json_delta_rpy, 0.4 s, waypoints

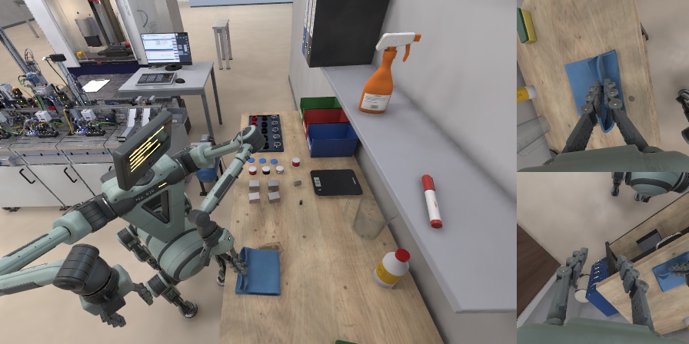R 509 -227 185, 0 1 -100, 5 100 1, 58. L 576 63 46, 54 13 -83, -63 -59 -50, 4. Camera 879 -119 826, -53 50 -69, 71 71 -4

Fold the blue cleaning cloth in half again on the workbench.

{"right": {"position": {"x": 0.0, "y": 0.0, "z": -0.2}}, "left": {"position": {"x": -5.5, "y": -6.4, "z": -5.6}, "rotation": {"roll": 2.9, "pitch": -3.4, "yaw": 0.4}, "grip": 0.00}}
